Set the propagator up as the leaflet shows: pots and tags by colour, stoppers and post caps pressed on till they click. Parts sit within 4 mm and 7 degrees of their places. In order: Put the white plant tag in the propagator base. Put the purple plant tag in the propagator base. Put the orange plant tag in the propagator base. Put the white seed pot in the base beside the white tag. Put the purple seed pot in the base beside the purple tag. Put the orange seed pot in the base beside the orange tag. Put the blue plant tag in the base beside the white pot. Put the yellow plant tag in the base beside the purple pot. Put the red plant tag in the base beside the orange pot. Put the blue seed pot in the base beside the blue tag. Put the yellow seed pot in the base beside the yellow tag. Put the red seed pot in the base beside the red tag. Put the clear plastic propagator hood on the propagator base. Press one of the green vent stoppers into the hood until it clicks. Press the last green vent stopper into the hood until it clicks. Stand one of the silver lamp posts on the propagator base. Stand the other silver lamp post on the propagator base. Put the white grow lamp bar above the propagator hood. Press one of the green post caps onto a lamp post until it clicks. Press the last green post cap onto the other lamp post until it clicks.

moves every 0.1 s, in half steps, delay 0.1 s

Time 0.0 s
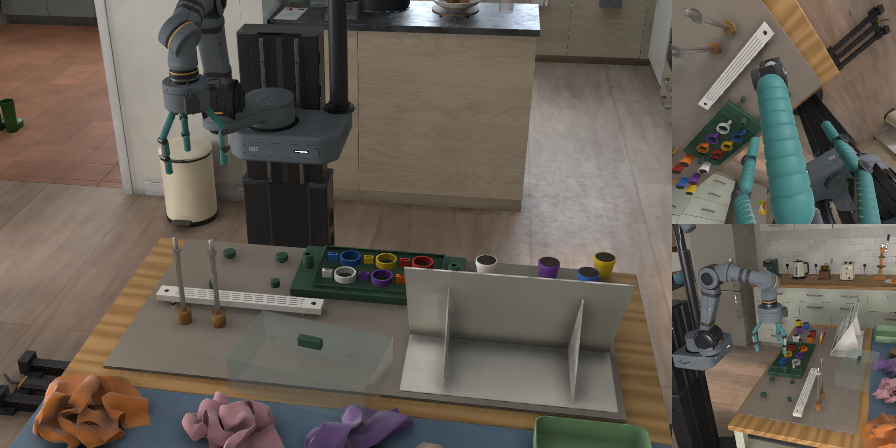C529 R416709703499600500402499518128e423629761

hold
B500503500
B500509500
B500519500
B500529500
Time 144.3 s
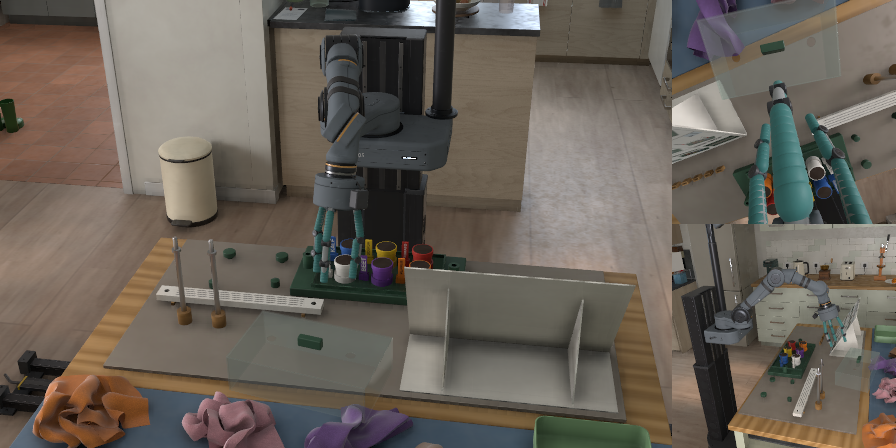C529 R494738626488594469403482483074e503649707

R473518402485506505500
R476520408485506505500
R480522426486504504500
R484522446488502503500
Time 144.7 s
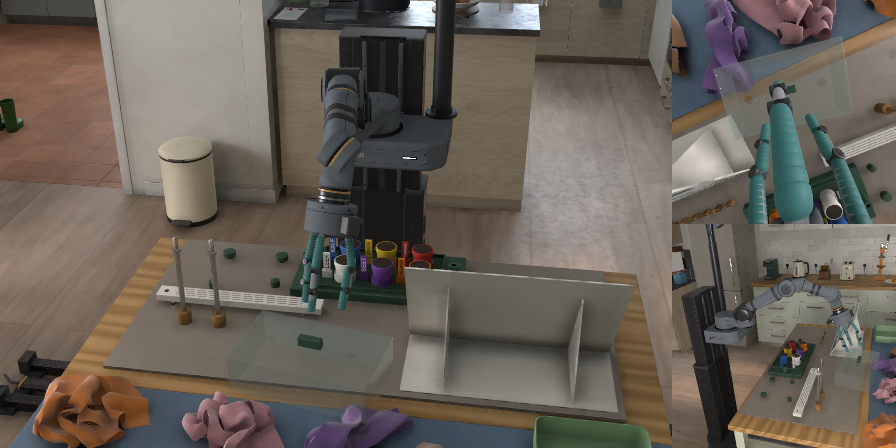C529 R488743606484591461403479489074e504663694

R490520467
R494516483
R498512490
R500508496
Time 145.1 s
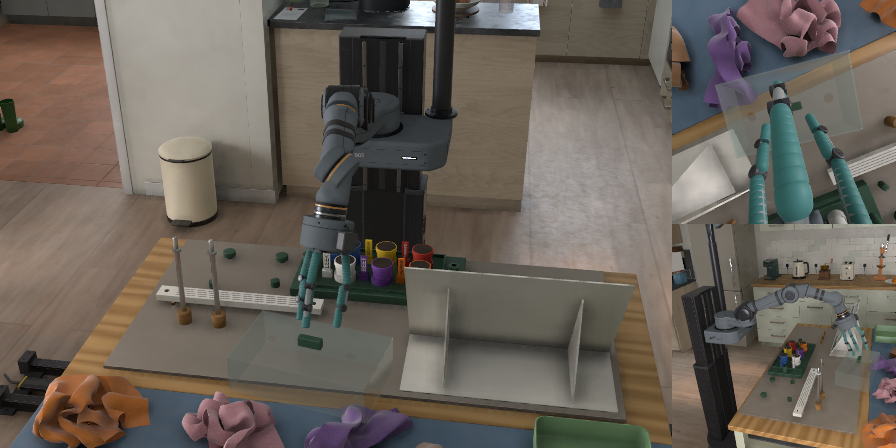C529 R486747600483589458403477490074e504671689

hold
hold
hold
hold
R488502499500498500500
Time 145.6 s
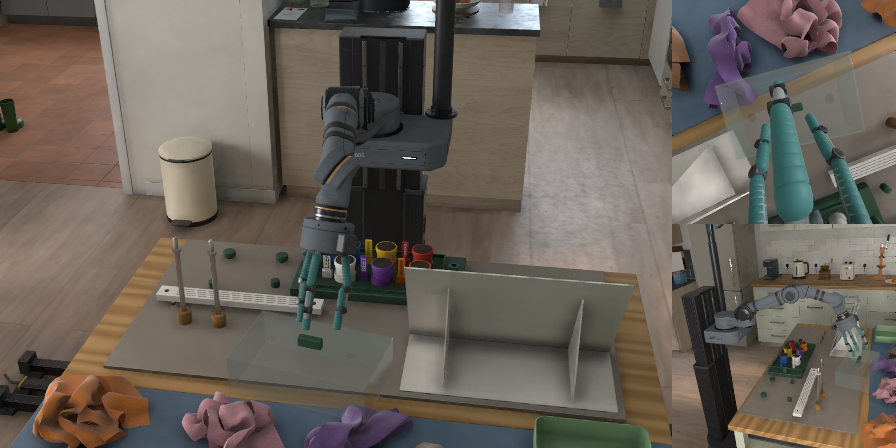C529 R486748600483589458403477490074e504672689

R479508498
R481520493
R490528487
R497532484
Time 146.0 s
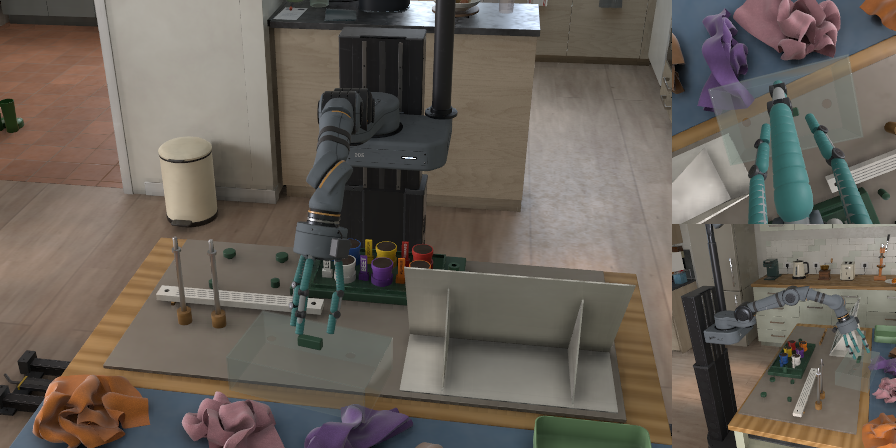C529 R483751599484589458403477489074e502675688

R498528486
R496520491
R495514494
R498508495
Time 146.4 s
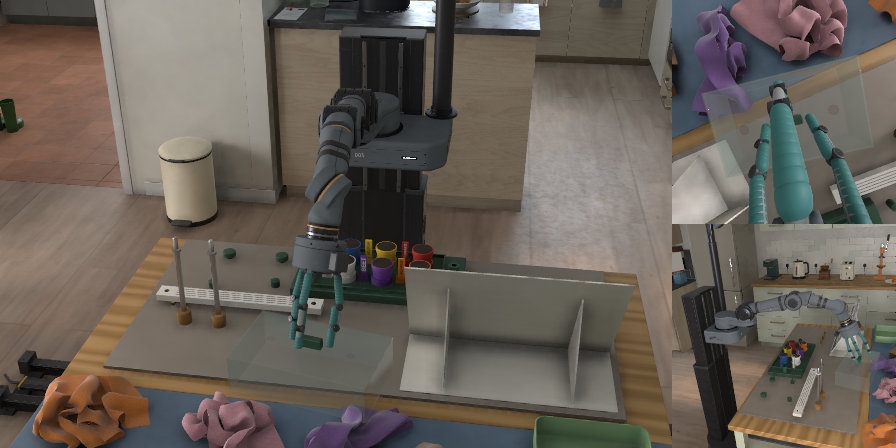C529 R482756596484589458403477489074e502681685

hold
R499502498
R500500500500498500476
hold
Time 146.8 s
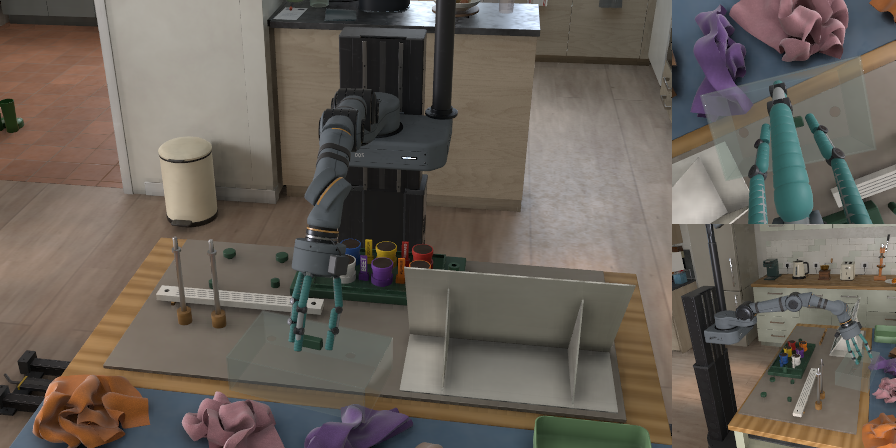C529 R482757596484589458403477489074e502683685

R499502498
hold
hold
hold
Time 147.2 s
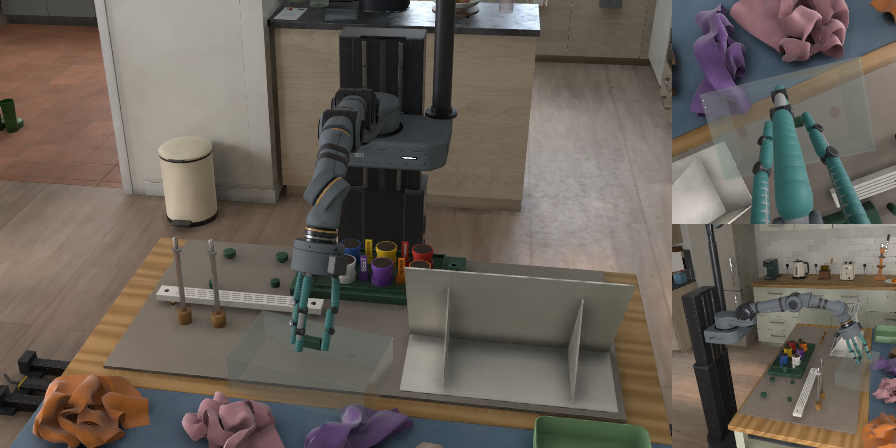C529 R482757596484589458403477489060e502684685

hold
hold
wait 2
R500490500
R500480500498500501500
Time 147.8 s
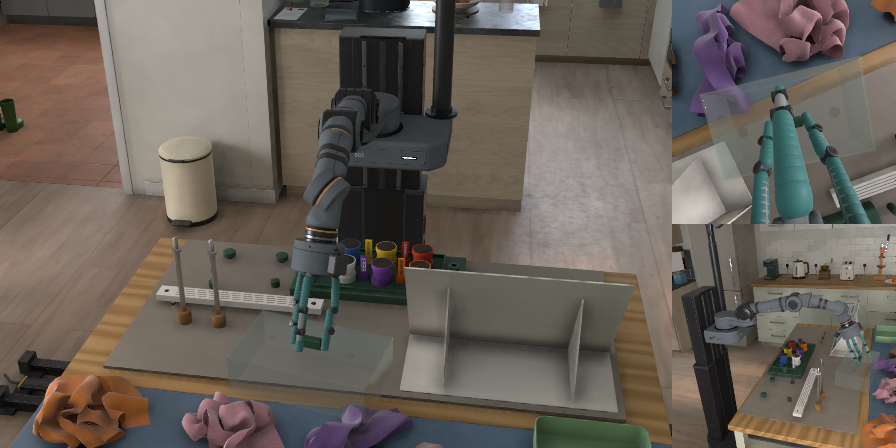C529 R482757596484589458403477489059e502684685

R501466502
R500460504498500501500
R499460503
R499472503
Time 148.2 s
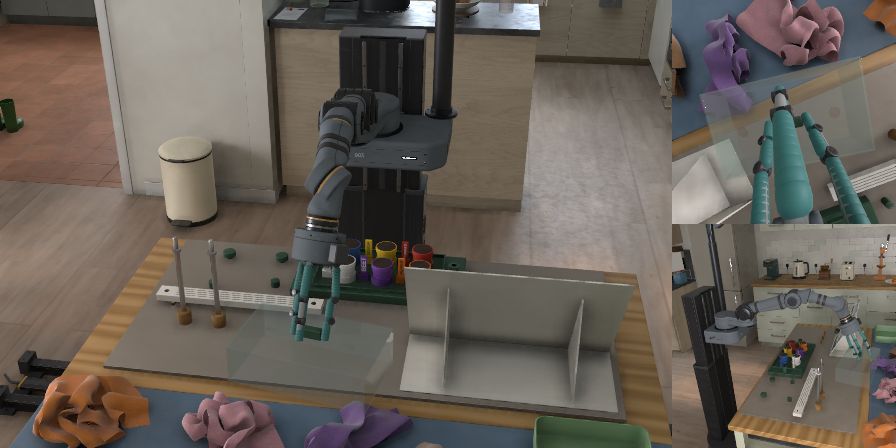C529 R482750596483588456403476489059e502679686

R501484502
hold
hold
hold
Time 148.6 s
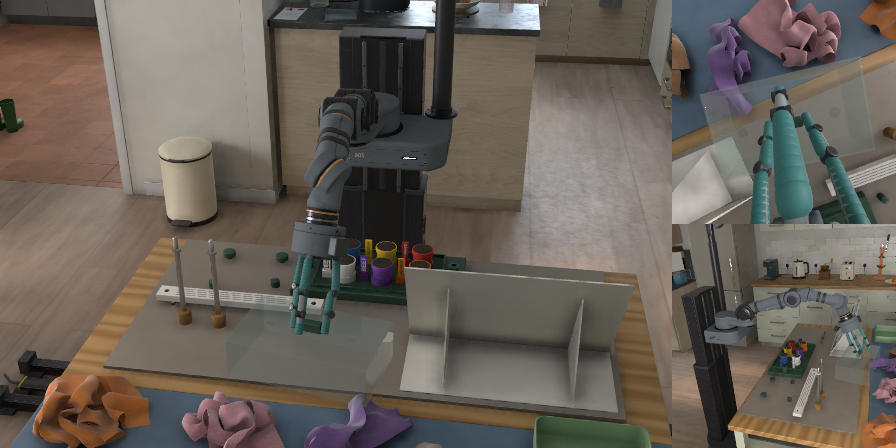C529 R482748596483589457403476489059e502677687

hold
hold
hold
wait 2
R497490493496500500500
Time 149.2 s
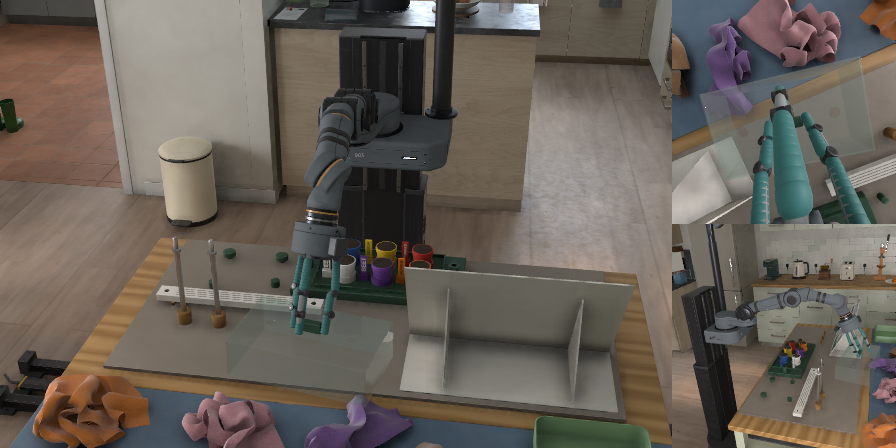C529 R482748596483589457403476489059e502677687

R492480482489500500500
R488472474487502501500
R487468471486500502500
R489470472486500504500
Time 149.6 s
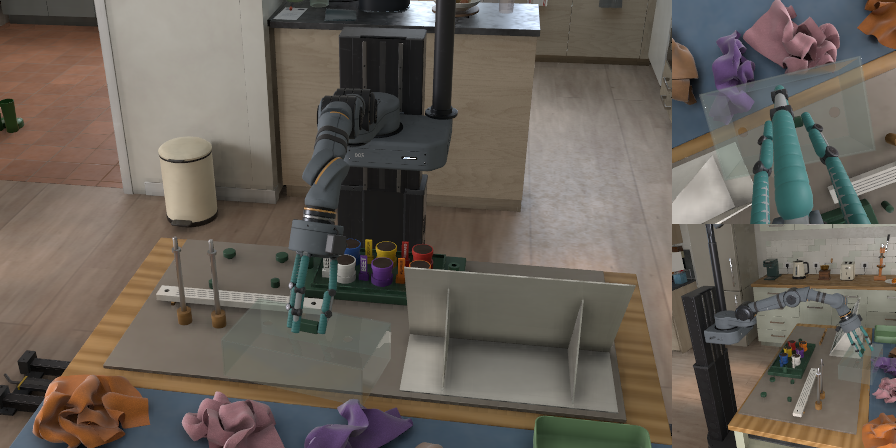C529 R480745593483586451403475491059e501677687

R490476478488500503500
R497486488
hold
R500498500
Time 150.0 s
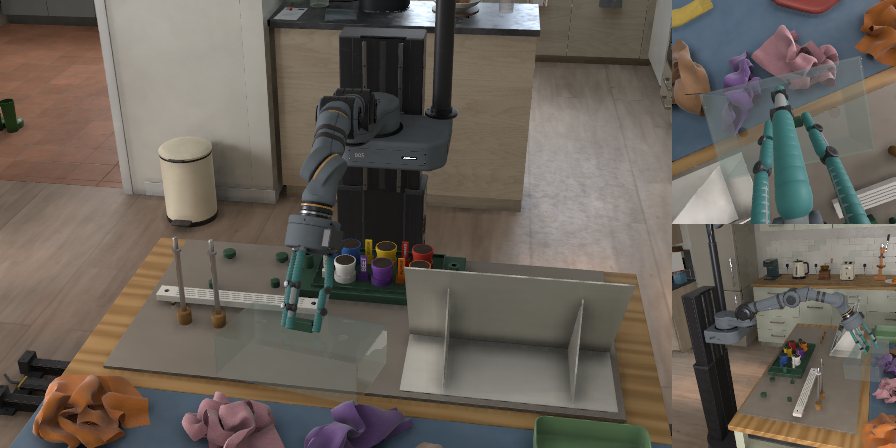C529 R478740588481581445404473493059e501677687

hold
hold
hold
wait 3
R500492500
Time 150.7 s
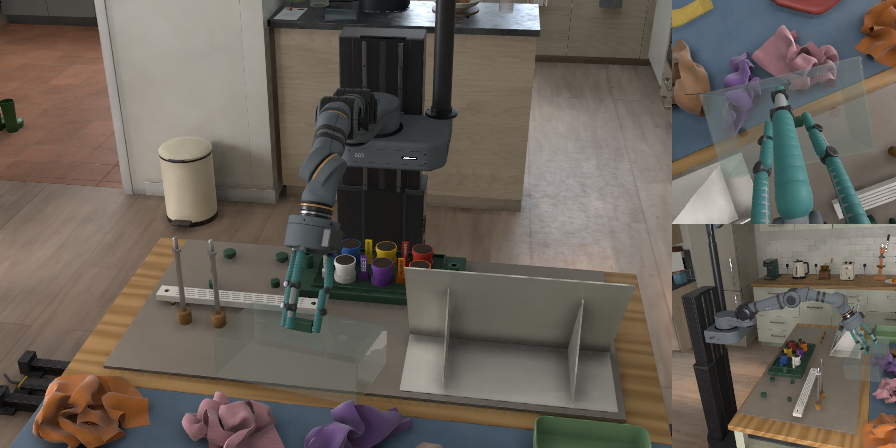C529 R478740588481581445404473493059e501677687

R500480500e496484502
R501464502e496466502
R499450503e499454503
R499446503e501454502
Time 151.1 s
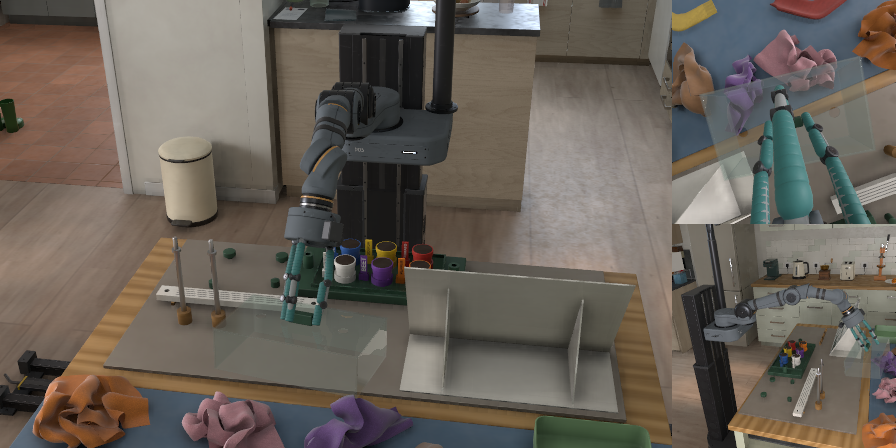C529 R479735588481581445404473493059e501673687

R500448500e501456502
R502454499e500458500
R500456500e500456500
R500456500e499454503
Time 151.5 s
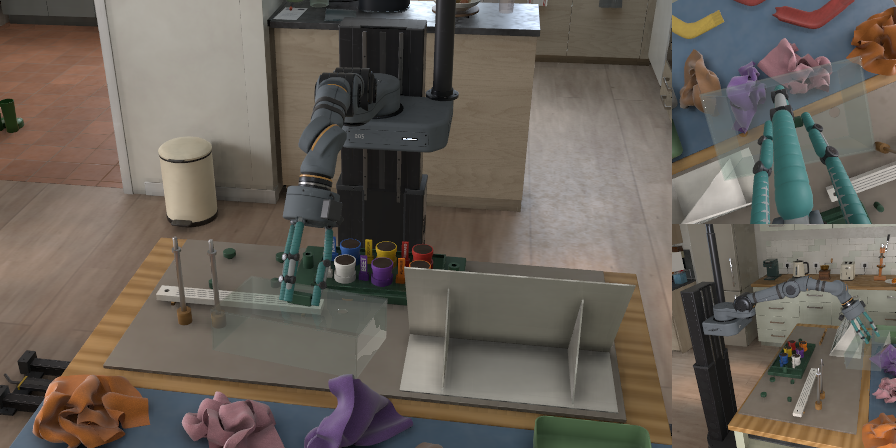C529 R479724588481581445404473493059e501664687

R501462502e498456501
R501476502e498468501
hold
hold
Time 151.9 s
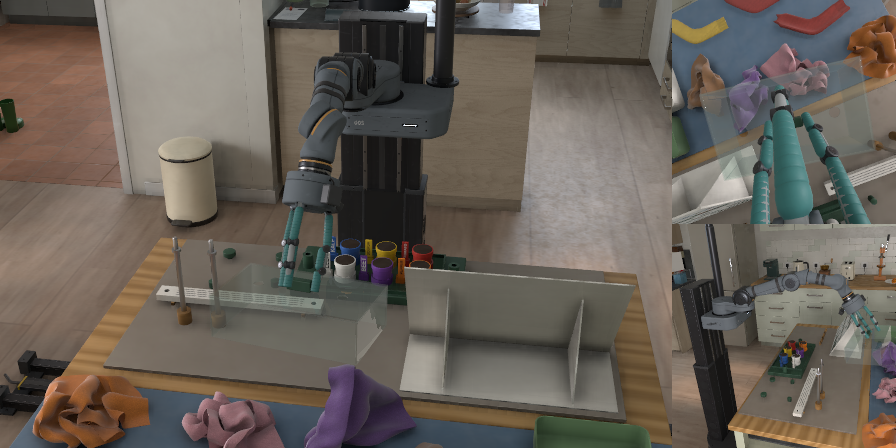C529 R478717588481581445404473493059e500655687

hold
hold
hold
hold
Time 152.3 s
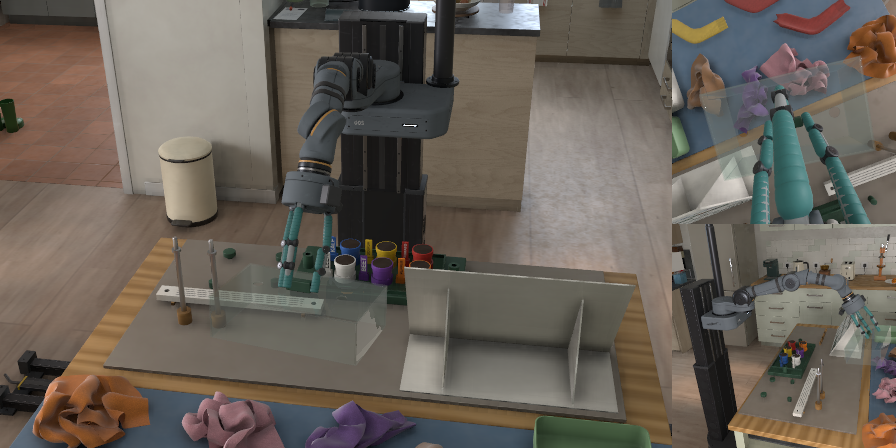C529 R478718588481581445404473493059e500655687

hold
hold
R502492514
R503488531
R502486554502498499500
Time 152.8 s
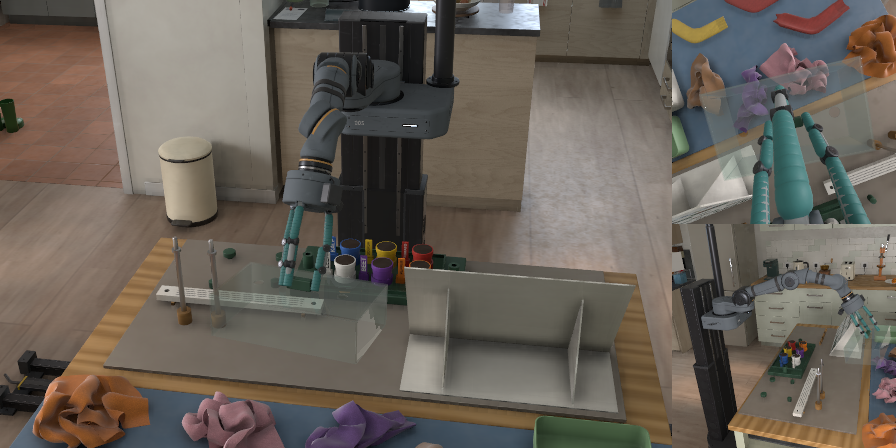C529 R479717589481581444404473493059e500653688

R502492578504496498500
R504498592505494498500
R506502600508496499500
R507504602508496499500
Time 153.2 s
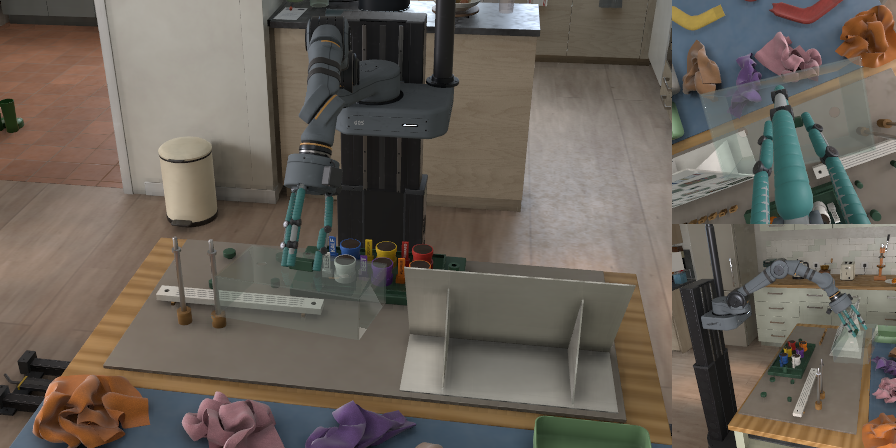C529 R479716606483582445404473489059e496637701

R508506601506496499500
R508508601506496499500
R513508602508496499500
R521508600508496499500
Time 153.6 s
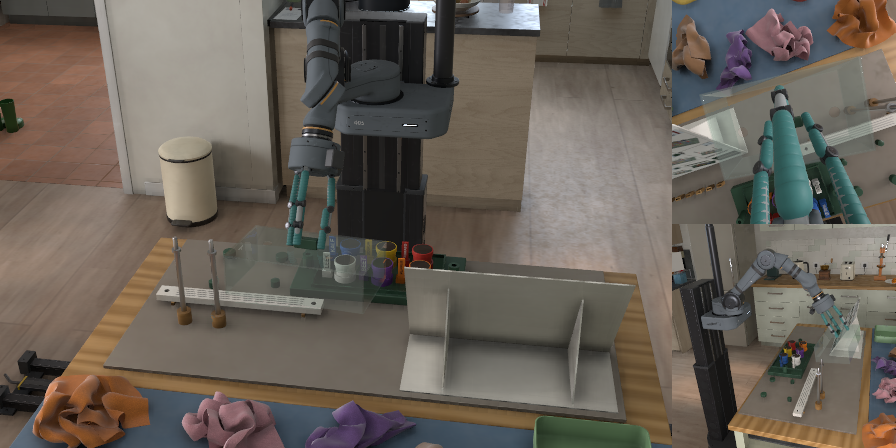C529 R482717628485583447405474485059e494625716

R530508596506496499500e501474561
R537508593506496499500
R543508590506496499500
R552510586506496499500
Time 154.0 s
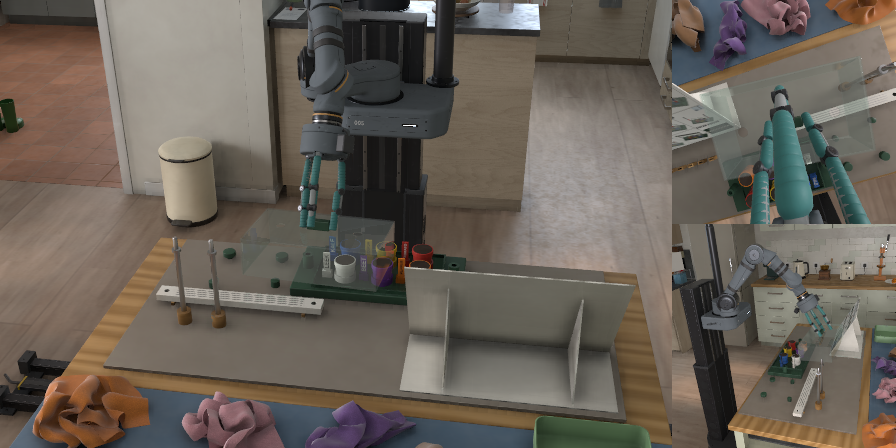C529 R489719649488585449405475481059e494618730

R559510583506496499500
R564510579506496499500
R567510575505496498500
R568510573505496498500
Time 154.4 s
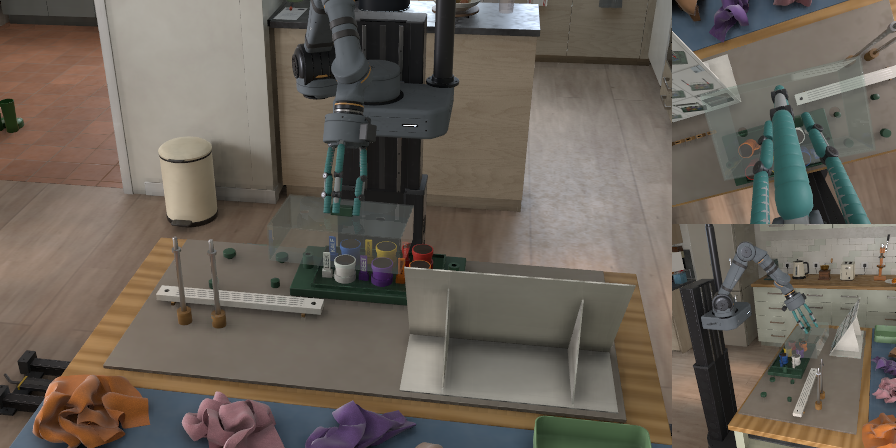C529 R502720667489587451406476477059e497615742

R568512573506494499500
R564512570504494500500
R561514562504496500500
R546518549504498498500
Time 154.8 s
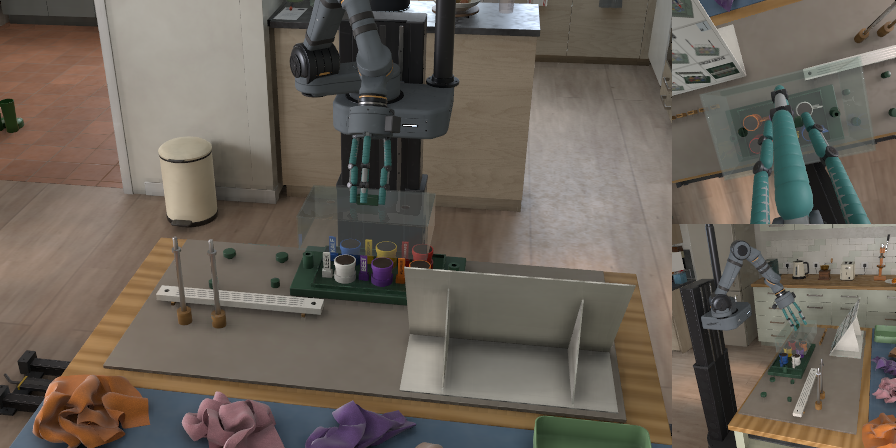C529 R516723683492588453407477473059e503614751

R533522534504498498500
R516524517
R506520504
R502514499
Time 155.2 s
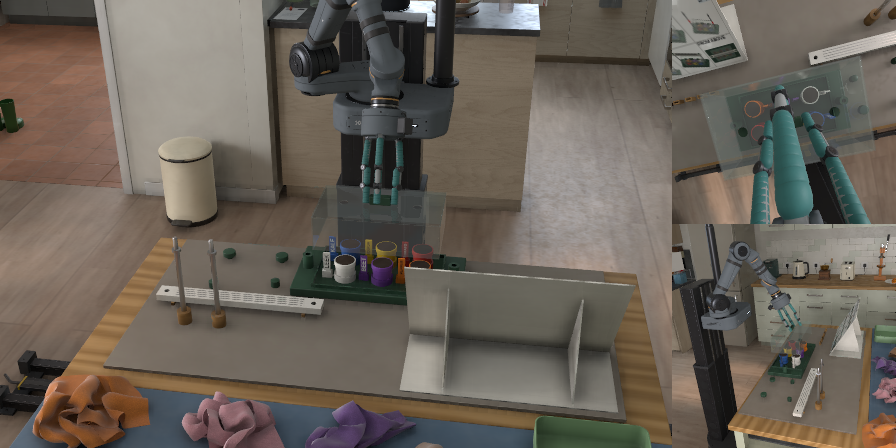C529 R522728689492589455407478472059e507615753

R500506500
R500502500
R500500500
R500500500
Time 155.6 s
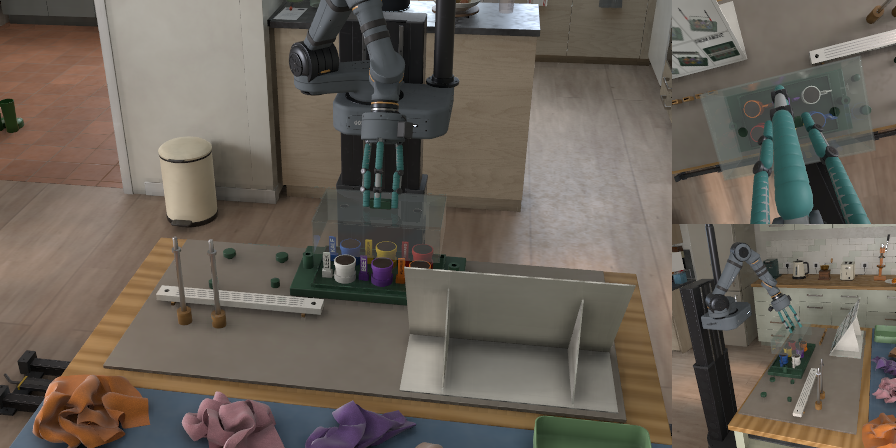C529 R522729689493589455407478472059e508617752

hold
hold
R500524500
R499548498500498500500
R497556499
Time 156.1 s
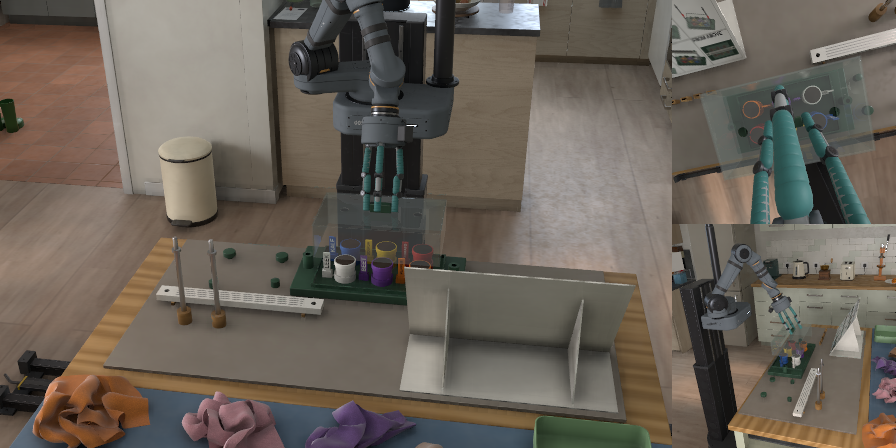C529 R522733689492589455407478472059e509618752

R498554501
R499544503
R501532502
R501522502
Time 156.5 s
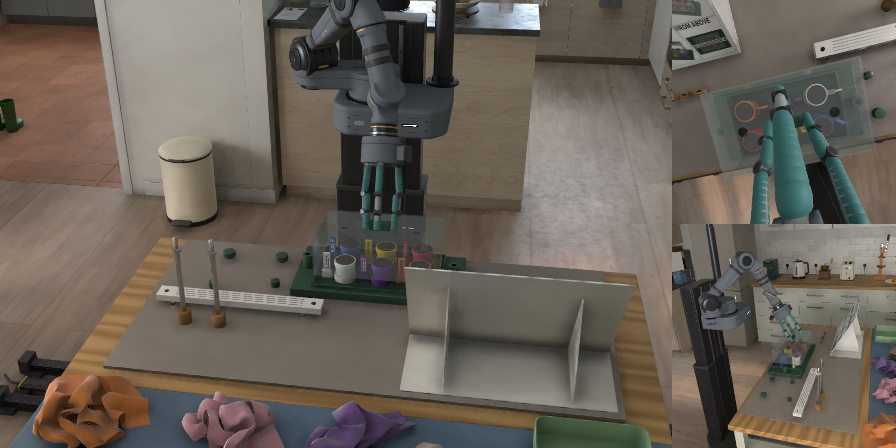C529 R522744689493589455407478471059e512628750

R498514501
R499508503
R501504502
hold
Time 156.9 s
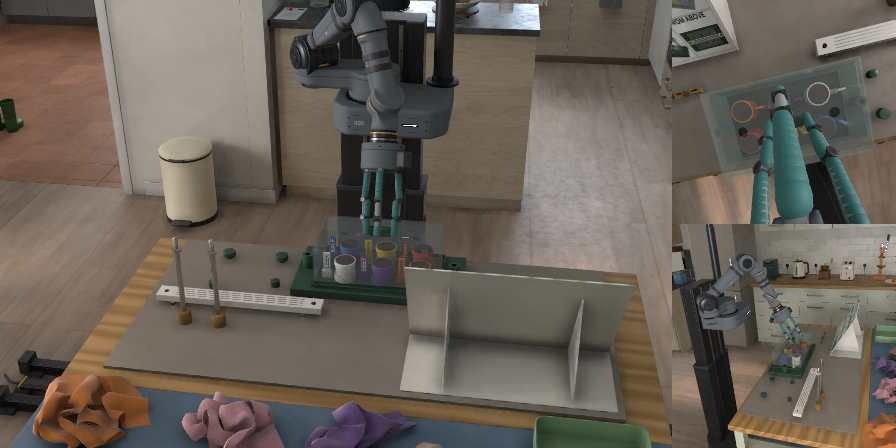C529 R522748689493589455407478471059e513631749

R500500500
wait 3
R500500500
R501504502
R499506503
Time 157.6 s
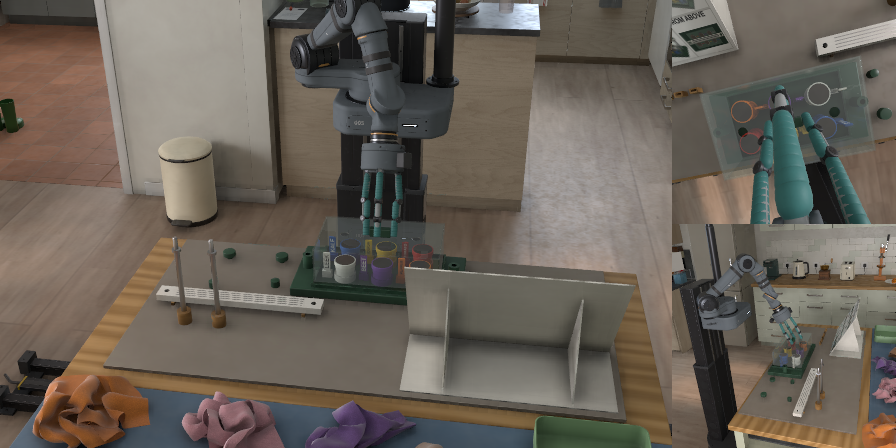C529 R522748689493589455407478471059e513632749

R501508502
R500510500e503506488
R500510500
R500510500
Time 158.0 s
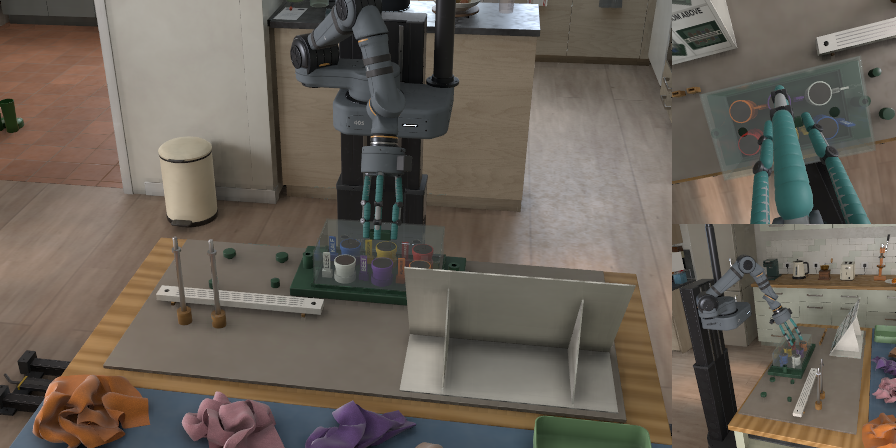C529 R522750689493589455407478471059e513633748

hold
R501498502
R498496501
hold
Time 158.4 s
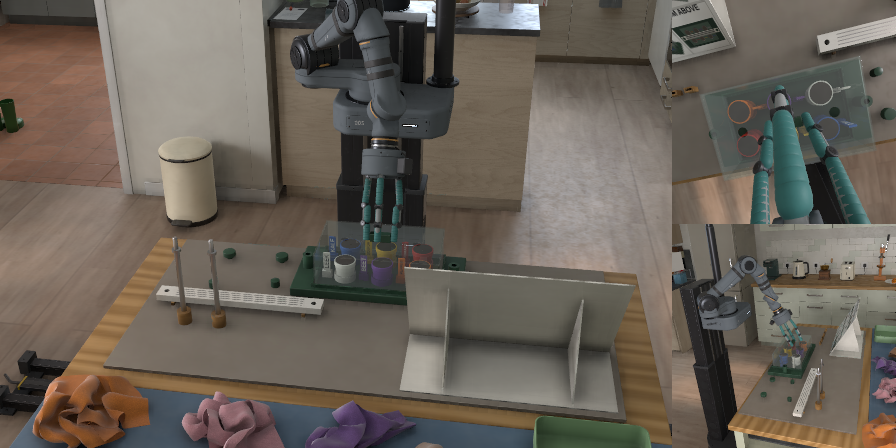C529 R522751689493589455407477471059e514634748

R500498500
hold
hold
R500500500500500500514
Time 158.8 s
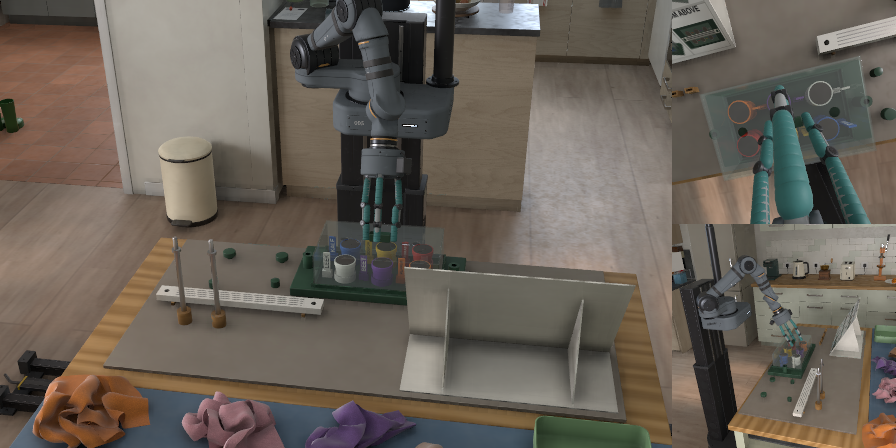C529 R522751689493589455407478471059e514634748

R498500501500500500510
R498498501
hold
hold
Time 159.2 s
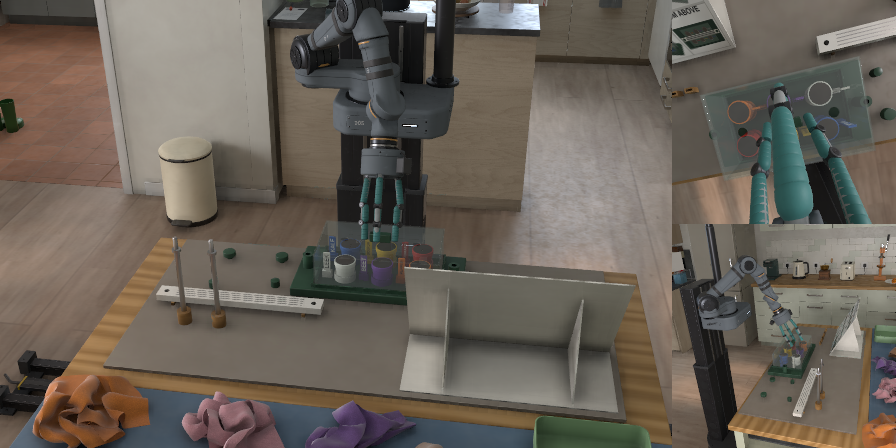C529 R522751689493589455407478471069e514634748

hold
R501484508
R503470516
R496466521503500501500
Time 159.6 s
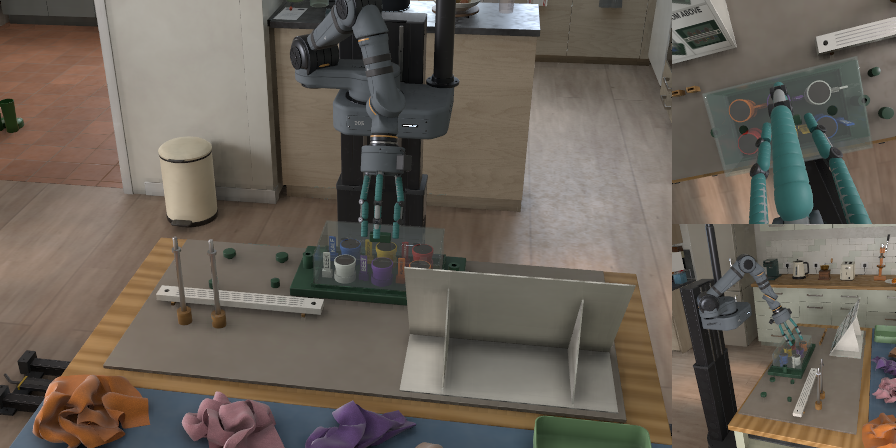C529 R522748690493589455407478471069e513633749

R487470524506500499479
R461484524510502498500
R434498530513502499500
R413506535517500499500
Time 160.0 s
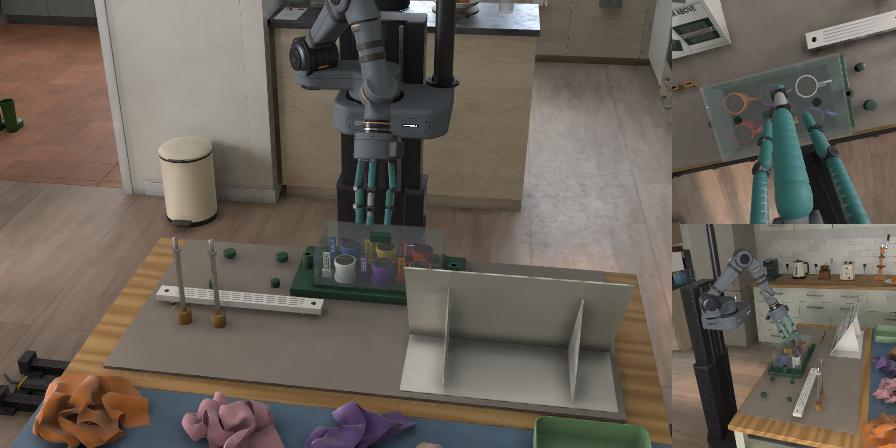C529 R517743695494591459407480470058e509625751

R404510539519500498500
R401514538521500497500
R398516537521500497500
R399518534519500498500
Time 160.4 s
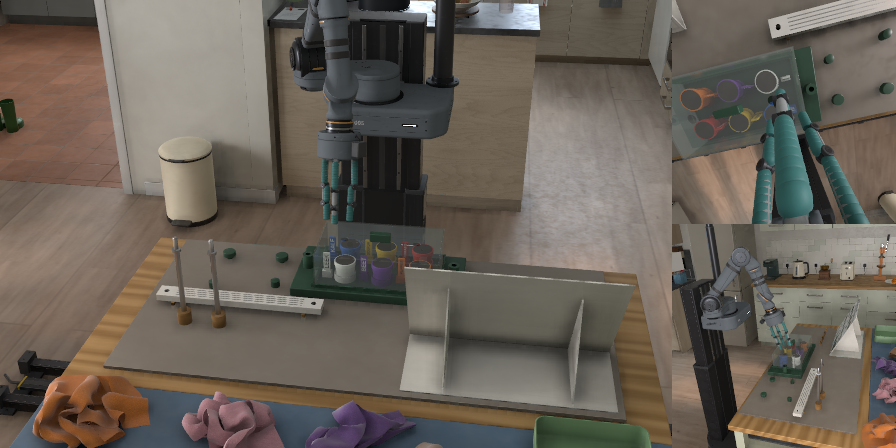C529 R495745704496596473407487467048e496621749

R400522536519502498500
R405528536520502500500
R410536534520502500500
R422548531520500500500
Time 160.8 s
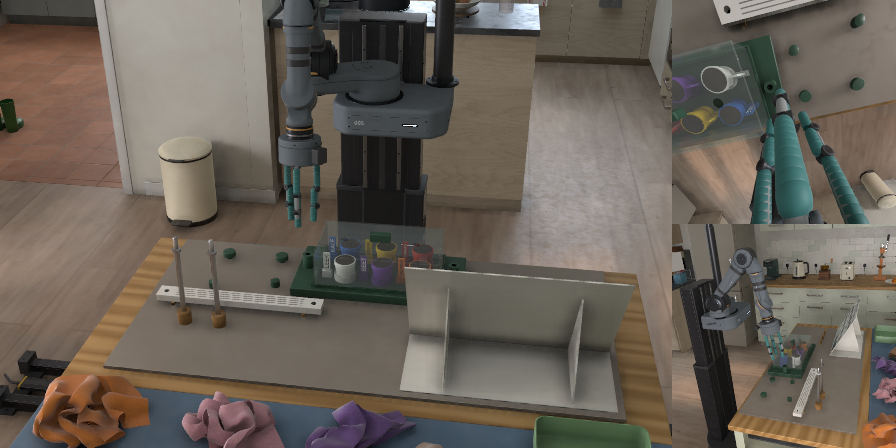C529 R474751712499599486406494466048e480620740

R436558524517500499500
R458560514513502501500
R477556508510502502500
R490540502505500502500
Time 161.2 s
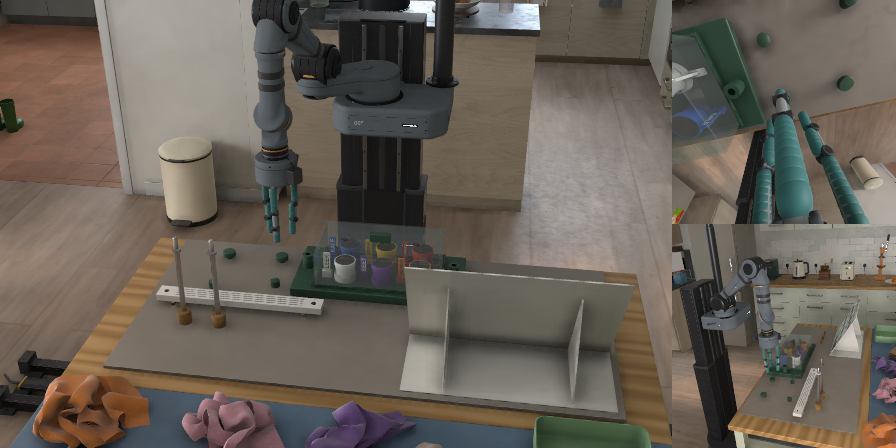C529 R463763716501600498406500466048e467629728

R496526500
R498514501
R500508500
hold
